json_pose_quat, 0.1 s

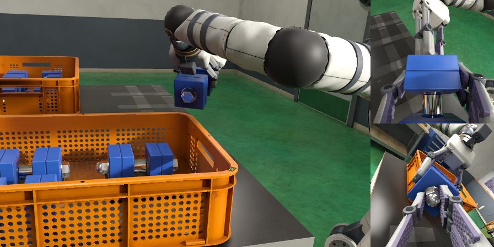R 492 149 190, -26 94 -22, 69 34 64, 24. L 479 199 190, 21 -78 -59, -97 -26 1, 69. Camera 57 1042 363, 45 -84 -30, -87 -49 5
{"right": {"position": [0.492, 0.149, 0.190], "rotation": [0.334, -0.226, -0.747, -0.529], "gripper": 0.024}, "left": {"position": [0.479, 0.199, 0.190], "rotation": [0.279, 0.707, -0.541, 0.359], "gripper": 0.069}}

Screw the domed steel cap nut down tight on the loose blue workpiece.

{"right": {"position": [0.492, 0.149, 0.191], "rotation": [0.444, -0.384, -0.677, -0.445], "gripper": 0.019}, "left": {"position": [0.478, 0.199, 0.191], "rotation": [0.278, 0.708, -0.542, 0.358], "gripper": 0.060}}
